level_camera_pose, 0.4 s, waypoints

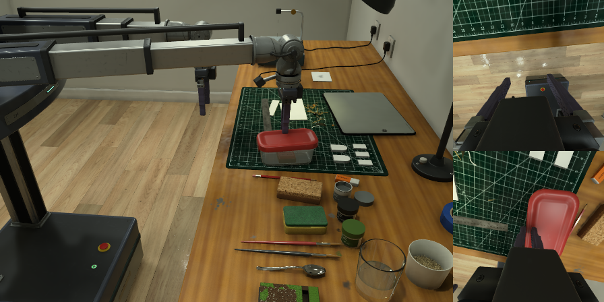R 161 540 995, 0 100 1, 5 1 -100, 11. L -82 540 1157, 0 100 0, -11 0 -99, 80. Camera 625, -1 53 85, 100 2 0
R540635499500600501505501400011 L479635539500600500489500401080

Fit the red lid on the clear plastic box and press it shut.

R540636499500600502506502400009 L480636539500600500489500401080
